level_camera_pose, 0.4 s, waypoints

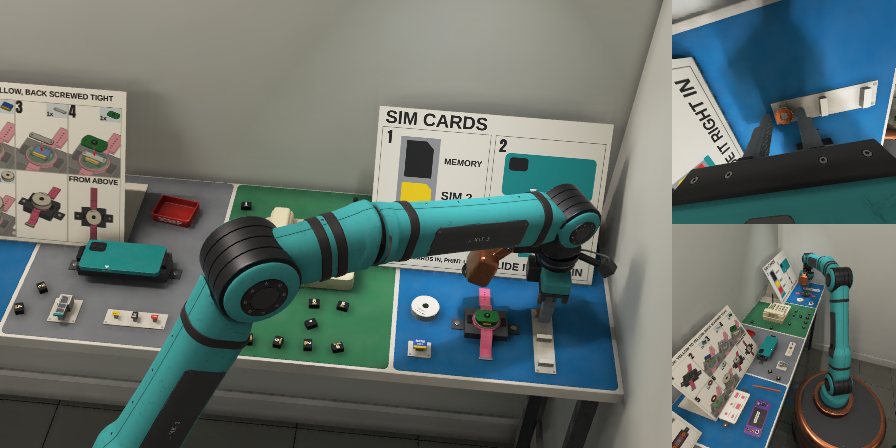R 399 1284 1138, 0 100 0, -10 0 -99, 34. Camera 1312, 1 69 72, 100 -2 0
R600821534500600500490500401034

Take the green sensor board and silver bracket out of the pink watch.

R597817534500600500490500401034
